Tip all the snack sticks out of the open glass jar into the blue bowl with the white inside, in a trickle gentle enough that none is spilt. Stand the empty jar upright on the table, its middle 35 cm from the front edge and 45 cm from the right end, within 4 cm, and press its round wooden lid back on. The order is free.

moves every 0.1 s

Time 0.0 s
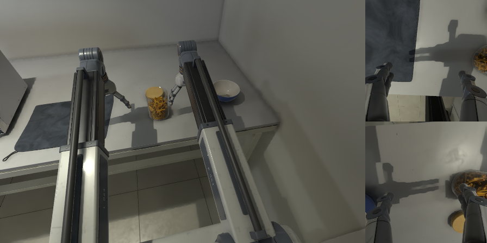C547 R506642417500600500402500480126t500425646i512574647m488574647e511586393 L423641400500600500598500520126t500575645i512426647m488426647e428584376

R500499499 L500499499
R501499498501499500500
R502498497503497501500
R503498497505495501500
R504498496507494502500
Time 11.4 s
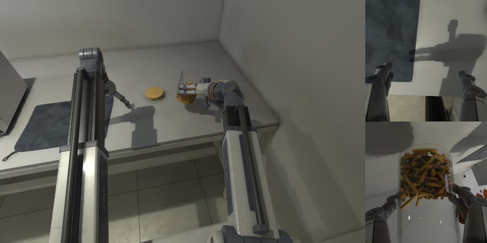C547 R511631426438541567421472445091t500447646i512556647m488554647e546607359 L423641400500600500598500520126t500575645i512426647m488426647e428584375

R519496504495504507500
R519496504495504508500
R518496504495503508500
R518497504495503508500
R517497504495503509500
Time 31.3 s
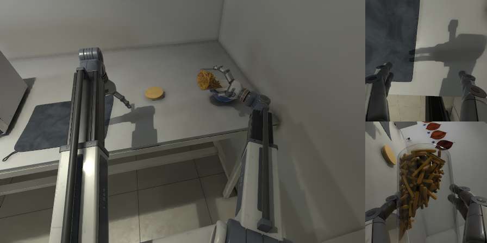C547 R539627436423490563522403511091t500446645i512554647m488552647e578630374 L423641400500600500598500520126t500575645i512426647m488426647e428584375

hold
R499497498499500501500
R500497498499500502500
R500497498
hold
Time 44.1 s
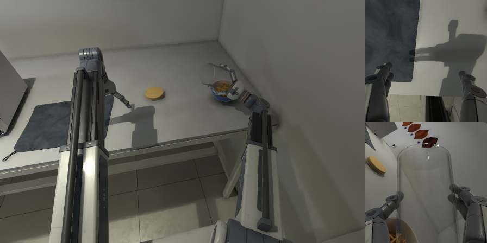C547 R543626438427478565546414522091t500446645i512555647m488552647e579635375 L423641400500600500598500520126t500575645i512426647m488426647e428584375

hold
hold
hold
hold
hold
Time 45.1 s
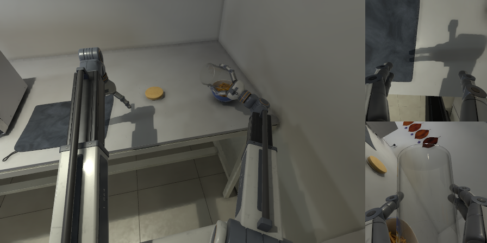C547 R543626438427479565545413522091t500446645i512555647m488552647e579634375 L423641400500600500598500520126t500575645i512426647m488426647e428584375

R497494498502500497500
R496493498502500497500
R496493498502500496500
R496492499502500495500
R496492498503500495500
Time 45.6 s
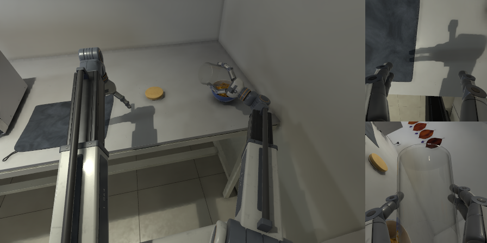C547 R541623438425482564538409519091t500446645i512555647m488552647e578631375 L423641400500600500598500520126t500575645i512426647m488426647e428584376

R495492498503500494500
R494493498503500494500
R494494499504500493500
R493494499504500492500
R493494499504500492500
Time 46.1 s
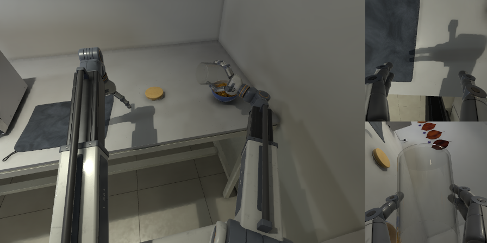C547 R538621437423487563527405513091t500446645i512555647m488552647e577626375 L423641400500600500598500520126t500575645i512426647m488426647e428584375

R492494499504500492500
R492496499505500491500
R491497500506500489500
R491497500506500489500
R490497501506500488500
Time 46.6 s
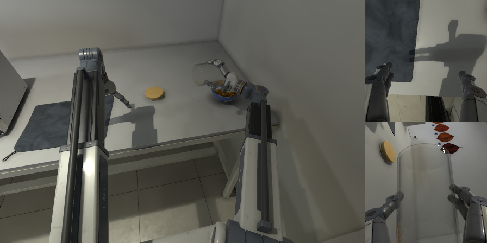C547 R533620438422496562507400503091t500446645i512555647m488552647e574621376 L423641400500600500598500520126t500575645i512426647m488426647e428584375

R488498502506500487500
R487499503507500486500
R487499504508500485500
R487499504508500485500
R486500505508500484500
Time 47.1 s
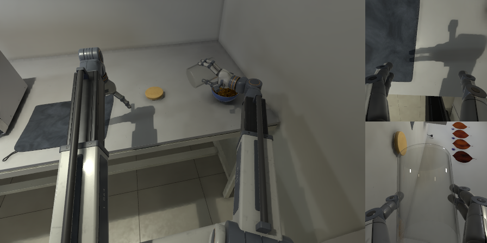C547 R526622441423510562479403489091t500446645i512555647m488552647e568616378 L423641400500600500598500520126t500575645i512426647m488426647e428584375

R485500506508500484500
R484500507508501483500
R483501506509501483500
R483501506509500484500
R484502506508500484500
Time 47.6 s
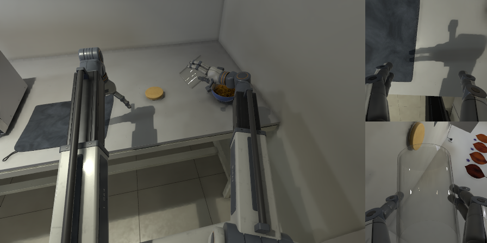C547 R518624445428523565450417475091t500446645i512555647m488552647e559610380 L423641400500600500598500520126t500575645i512426647m488426647e428584375

R485503506508500484500
R486503506508500484500
R486503507508500485500
R486503508508500485500
R484504508508500484500
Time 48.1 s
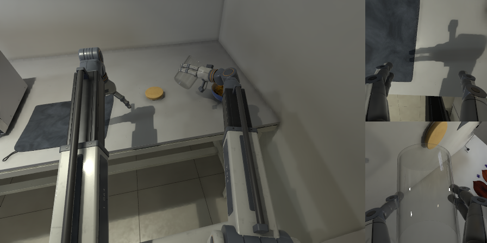C547 R510627450436533570429440464091t500446645i512555647m488552647e549608382 L423641400500600500598500520126t500575645i512426647m488426647e428584375

R484505509508501484500
R484506509508501484500
R485506509508500484500
R487505509508500485500
R488505509507500486500
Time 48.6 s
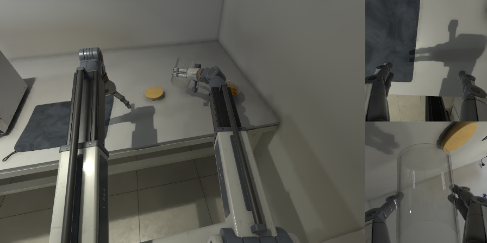C547 R503632456448540575415469457091t500446645i512555647m488552647e536608384 L423641400500600500598500520126t500575645i512426647m488426647e428584375

R488506509507500486500
R489507508506500488500
R489507506505500490500
R492506505505501492500
R494506504504500493500
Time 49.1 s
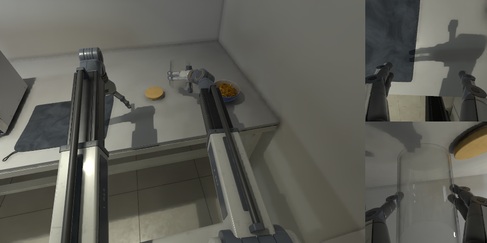C547 R497636461456542580411491455090t500446645i512555647m488552647e527611387 L423641400500600500598500520126t500575645i512426647m488426647e428584375

R496505502502500495500
R498504500502500497500
R498503499502500498500
R499503499501500498500
R499503500501500498500
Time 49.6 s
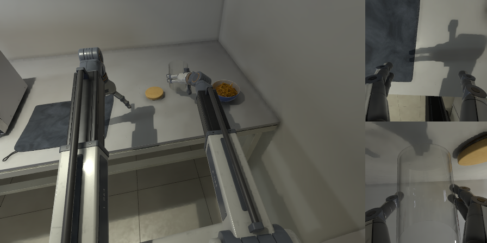C547 R496640462458542581411497455090t500446645i512555647m488552647e525613387 L423641400500600500598500520126t500575645i512426647m488426647e428584375

R499504500501500498500
R500503500
R500502499500500499500
R500501499
R500501499
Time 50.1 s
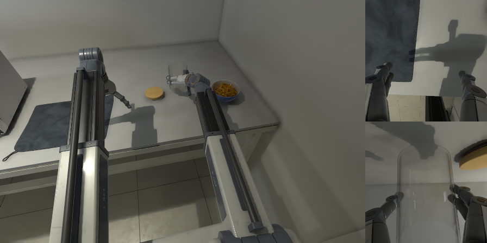C547 R496642462459542581411499455090t500446645i512555647m488552647e524616387 L423641400500600500598500520126t500575645i512426647m488426647e428584375

R500501499
R501500499501500499500
R500499499
hold
R500498498
hold
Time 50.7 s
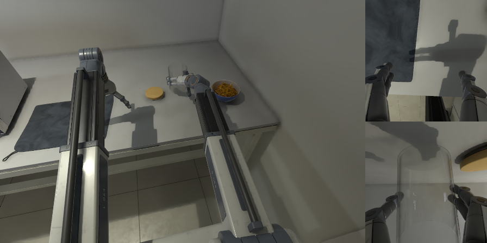C547 R496643462459542581411501455090t500446645i512555647m488552647e524617387 L423641400500600500598500520126t500575645i512426647m488426647e428584375

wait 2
R500499499
R500501498
R500502498
R500502498
R500502499
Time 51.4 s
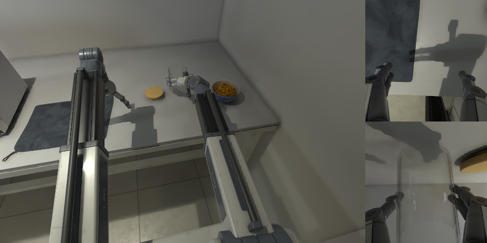C547 R496645462459542581411501455090t500446645i512555647m488552647e524618387 L423641400500600500598500520126t500575645i512426647m488426647e428584375

R500501499
R500501499
R501500499
R500500499
hold
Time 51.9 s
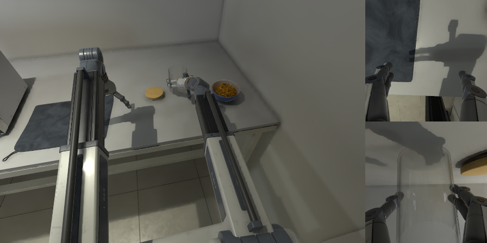C547 R496647462459542581411501455090t500446645i512555647m488552647e524620387 L423641400500600500598500520126t500575645i512426647m488426647e428584375

R500499499
R501499499
R501500499
hold
R500498499
R500497498
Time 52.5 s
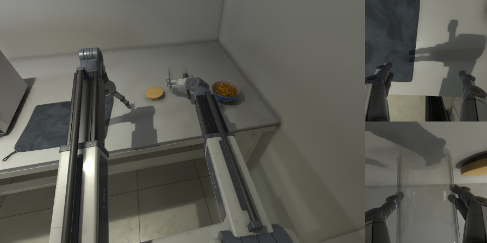C547 R496647462459542581411500455091t500446645i512555647m488552647e524620388 L423641400500600500598500520126t500575645i512426647m488426647e428584376

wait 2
R500498499
hold
Rt500527498i500478499m500480499
Rt500512500i500491500m500492500
Rt500499500i500501500m500501500
Rt500498500i500502500m500502500
Rt500497500i500502500m500502500
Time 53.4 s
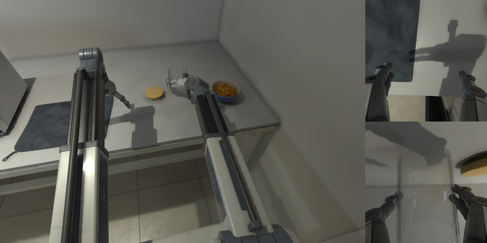C547 R496647462459542581411500455095t500444645i512557646m488555647e524620388 L423641400500600500598500520126t500575645i512426647m488426647e428584375

Rt500497500i500503500m500503500
Rt500489500i500510500m500511500
Rt500482500i500515500m500518500
Rt500487501i500514500
hold
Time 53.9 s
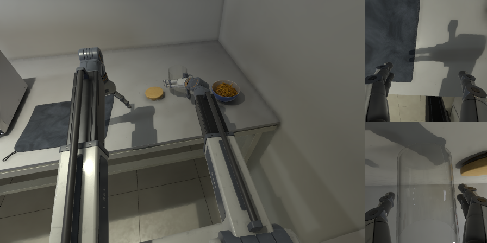C547 R496647462459542581411501455126t500427646i512573646m488573647e524620388 L423641400500600500598500520126t500575645i512426647m488426647e428584376

Rt500497500i500502500
hold
R501499499
R502499497
R504499494
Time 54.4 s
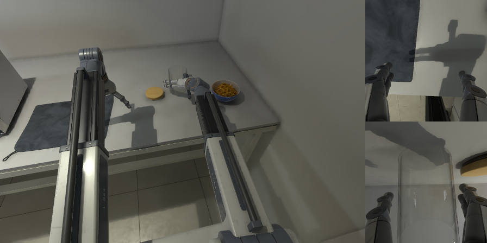C547 R496647462459542581411501455126t500424645i512574646m488574647e524620387 L423641400500600500598500520126t500575645i512426647m488426647e428584376

R506498492
R506498491
R506497490499500500500
R506498489
R506498489
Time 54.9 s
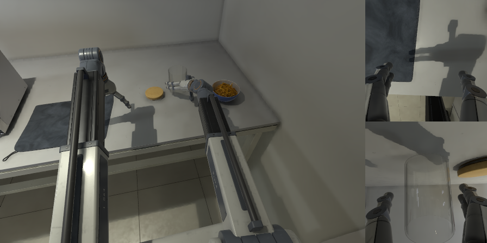C547 R500647457459543581411500455126t500424645i512574646m488574647e527619383 L423641400500600500598500520126t500575645i512426647m488426647e428584376

R505498488499500499500
R504497487
R504496486498500499500
R503497485
R502497484498501499500
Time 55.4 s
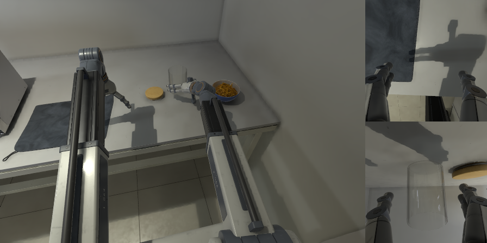C547 R501646450460545580411500455126t500424645i512574646m488574647e528617377 L423641400500600500598500520126t500575645i512426647m488426647e428584376

R499497482497501498500
R497495480496501498500
R498496486
R499497494
hold
hold
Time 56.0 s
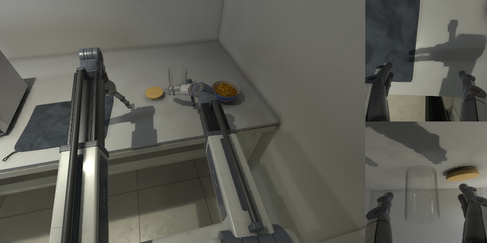C547 R501645444462549578410500456126t500424645i512574646m488574647e527615371 L423641400500600500598500520126t500575645i512426647m488426647e428585376

R496497490497500498500
R492496483495501497500
R488496482494502497500
R487497486494502497500
R483497491494501497500
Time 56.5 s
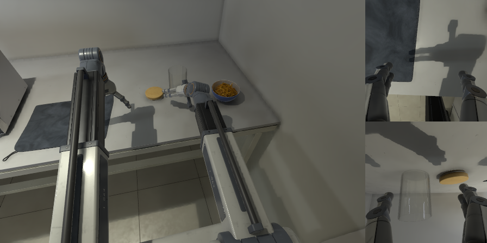C547 R497645438465556575409500458126t500424645i512574646m488574647e521610367 L423641400500600500598500520126t500575645i512426647m488426647e428585376

R480498493494501498500
R475499494493502498500
R472499494493502497500
R471499494494501497500
R472499494494501497500
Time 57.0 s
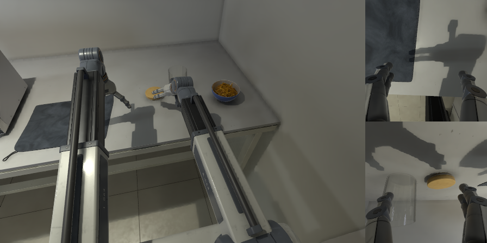C547 R483645435471567568408500461126t500424645i512574646m488574647e508605369 L423641400500600500598500520126t500575645i512426647m488426647e428585376

R475500496494501497500
R478500499494501498500t500501500i500499500
R479501503494501498500t500506502i500495501m500496501
R480501507494501498500t500504500i500497500m500497500
R481502510495501498500t500505502i500496502m500496502
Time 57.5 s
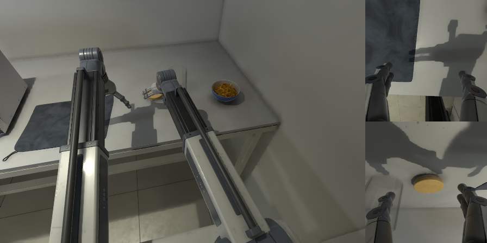C547 R471646436476576560407500463125t500428647i512570647m488571647e495602375 L423641400500600500598500520126t500575645i512426647m488426647e428584376

R483502512496500498500t500513503i500490503m500490503
R488502512496500498500t500501500i500499500m500499500
R493502511497500499500t500507501i500494501m500494501
R496502510498500500500t500495497i500503498m500504498
R498503509499500500500t500498499i500503499
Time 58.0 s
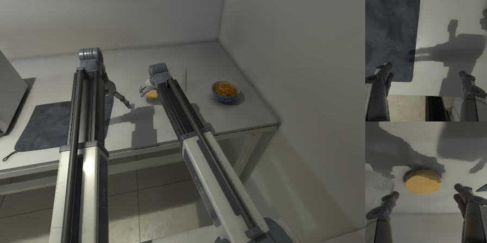C547 R465648442478580556407500463112t500436648i512564648m488566649e488601385 L423641400500600500598500520126t500575645i512426647m488426647e428584376

R498503508499500499500t500508501i500494501m500495501
R499502506499500499500t500499499i500501499m500500499
R499502506t500506501i500496501m500497501
R499502506499500500500t500513501i500491502m500491502
R499502505t500496498i500503498m500501498
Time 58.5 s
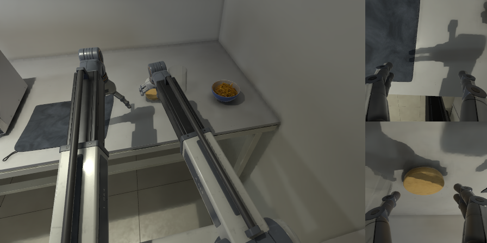C547 R464651446479582554407500463106t500440648i512562649m488564649e486602390 L423641400500600500598500520126t500575645i512426647m488426647e428584376

R499501503i500505498m500503498
hold
hold
hold
hold
R500500500
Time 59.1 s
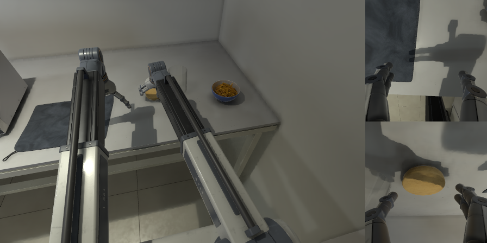C547 R464651447479582554407500463117t500433645i512567647m488566647e486603391 L423641400500600500598500520126t500575645i512426647m488426647e428584376

R500502500
R500504501
R500504501
R500504501
R500504501
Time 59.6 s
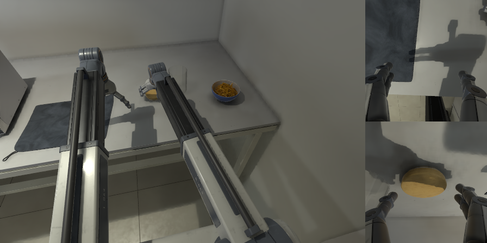C547 R463654448479582554407500463117t500433645i512567647m488566647e486605392 L423641400500600500598500520126t500575645i512426647m488426647e428584376

R500504501
R500504502
R500503502
R500503501
R501503500
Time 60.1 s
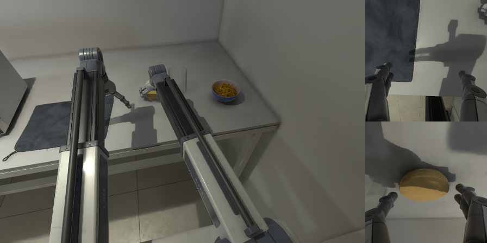C547 R463657450479582554407500463117t500433645i512567647m488566647e486607393 L423641400500600500598500520126t500575645i512426647m488426647e428584376

R501503499
R500502499
R500502499
R501501499
R501501498
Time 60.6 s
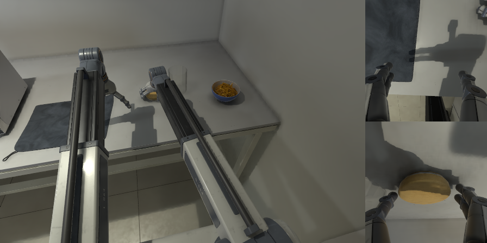C547 R463659450479582554407500463117t500433645i512567647m488566647e486609393 L423641400500600500598500520126t500575645i512426647m488426647e428584376

hold
R500500499
hold
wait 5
R501499500
hold
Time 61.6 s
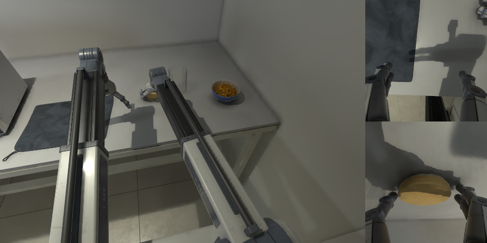C547 R463659450479582554407500463117t500433645i512567647m488566647e486610393 L423641400500600500598500520126t500575645i512426647m488426647e428584376

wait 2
R501498499t500504500i500499500
Rt500508501i500497501m500497501
Rt500505500i500497500m500497500
Rt500503500i500496500m500496500
Rm500497499
Rt500501500i500496500m500497500
Rt500501500i500496500m500496500
Rt500502500i500496500m500495500
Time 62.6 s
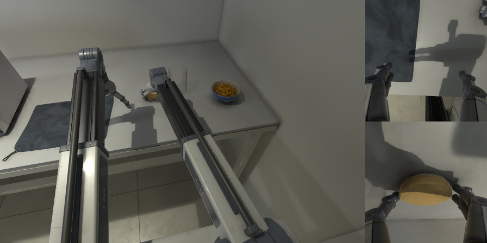C547 R464659450479582554407500463103t500440646i512559647m488560647e486610393 L423641400500600500598500520126t500575645i512426647m488426647e428584376

Rt500502500i500496500
R501498499t500503500i500496500m500496500
Ri500496500m500496500
Rt500503500i500496500m500495500
Rt500498500i500496500m500501500
Rt500501500i500499500m500499500
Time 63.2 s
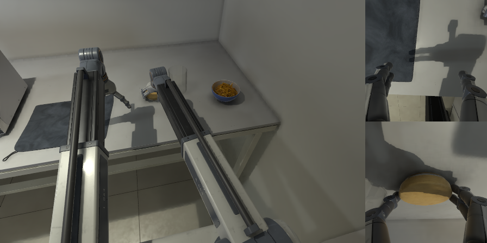C547 R464659450479582554407500463097t500441645i512554647m488555647e486610393 L423641400500600500598500520126t500575645i512426647m488426647e428584376

Rt500507501i500496501m500495501
Rt500514501i500492501m500490501
Rt500515501i500490501m500489501
Rt500515500i500489500m500488500
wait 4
R500496499
R500493499
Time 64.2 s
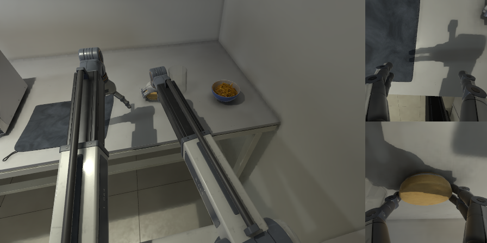C547 R464659450479582554407500463093t500444645i512554647m488554647e486609393 L423641400500600500598500520126t500575645i512426647m488426647e428584376

R500490499
R500489499
R500488499
R500486499
R500485499
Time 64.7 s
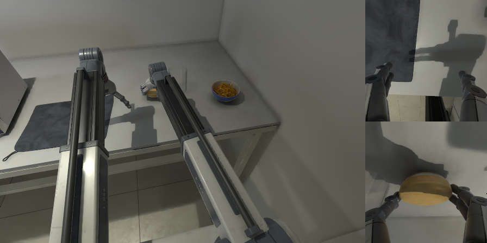C547 R464653450479582554407500463093t500444645i512554647m488554647e486605393 L423641400500600500598500520126t500575645i512426647m488426647e428584376

R500485499
R500484499
R501481499
R501480499
R501480499
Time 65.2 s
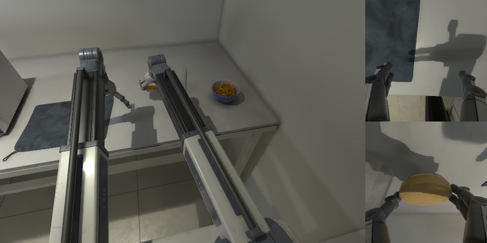C547 R464645450479582554407500463093t500444645i512554647m488554647e486598393 L423641400500600500598500520126t500575645i512426647m488426647e428584376

R500477499
R501475499
R501474499
R501473500
R502474501
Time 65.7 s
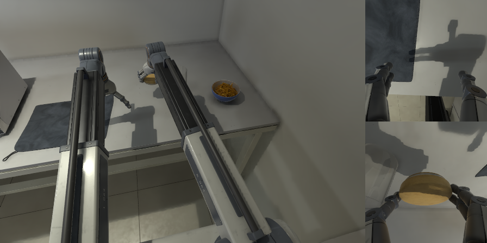C547 R464633450479582554407500463093t500444645i512554647m488554647e486587394 L423641400500600500598500520126t500575645i512426647m488426647e428584376

R503476501
R504480501
R506482502500501500500
R511485504500502500500
R515486506500502500500
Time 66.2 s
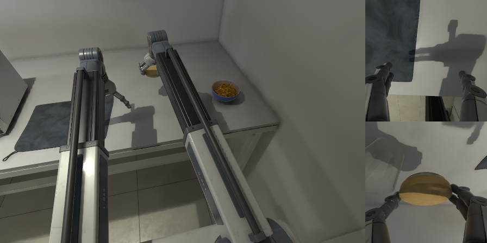C547 R468622452480582554406500465093t500444645i512554647m488554647e488579396 L423641400500600500598500520126t500575645i512426647m488426647e428584376

R518488507500503500500
R519491506500503500500
R520495505500503500500
R520498505501503500500
R520499506501504500500
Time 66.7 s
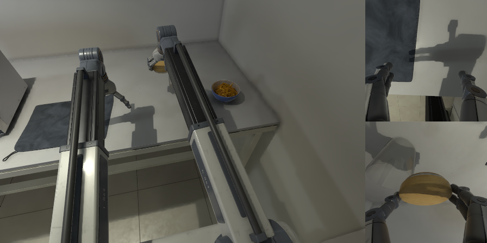C547 R478620456483582555405500470093t500444645i512554647m488554647e495576398 L423641400500600500598500520126t500575645i512426647m488426647e428584376

R521499507500504500500
R521499507500503500500
R520499506500502500500
R519499505500502500500
R517500503
